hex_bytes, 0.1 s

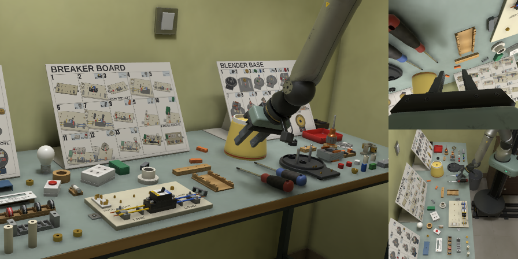R 173 376 1278, -42 76 49, -87 -19 -46, 42. Camera 500, 2 27 96, 100 -9 0

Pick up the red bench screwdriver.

82978681B7F074279D9D9
